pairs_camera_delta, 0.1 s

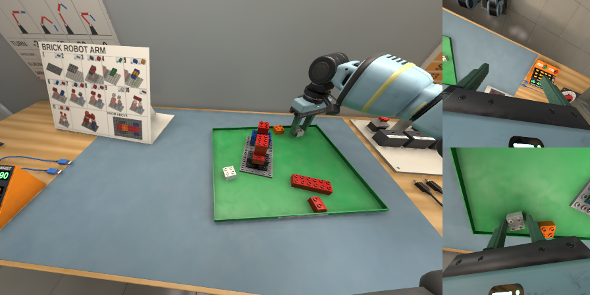R 288 -68 548, 0 70 71, -94 25 -25, 41. L -364 -7 76, 0 70 71, -100 7 -6, 110. Base. Head -5 45. Camera 368, 0 -70 -71

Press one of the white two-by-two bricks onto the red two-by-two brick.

R: position x=+0 y=+1 z=+1 grip=-40 | L: position x=+0 y=+0 z=+0 | base forward=+0 left=+0 turn_left=+0.0
